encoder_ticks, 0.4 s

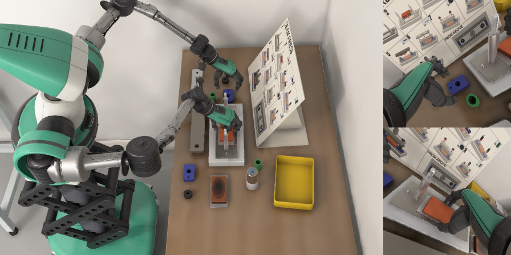R joints 103 2 -104 76 -122 69 -95, 582 110 860, 1 0 -100, 100 -1 1, 55, tips 15 11 125, 24 81 126, 6 81 126, -10 43 56, -22 41 51. L joints -47 120 33 96 88 -26 36, 588 332 845, -1 -11 -99, -100 5 0, 60, tips 15 -9 124, 24 -84 126, 7 -85 126, -10 -41 66, -21 -39 59. Torso joints 205. Base. Camera 627 -962 2227, -10 61 -78, 99 5 -9
3215,2068,861,2908,657,2838,964,55,15,11,125,24,81,126,6,81,126,-10,43,56,-22,41,51,1515,3411,2421,3139,3044,1750,2458,60,15,-9,124,24,-84,126,7,-85,126,-10,-41,66,-21,-39,59,205,0,0,2048

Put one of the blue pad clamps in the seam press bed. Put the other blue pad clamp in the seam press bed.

3260,2157,876,3102,657,2896,1046,68,15,5,125,24,88,126,6,88,126,-10,41,61,-21,39,56,1496,3425,2417,3125,3016,1771,2513,61,15,-9,124,24,-85,126,7,-85,126,-10,-41,66,-22,-39,60,205,0,0,2048
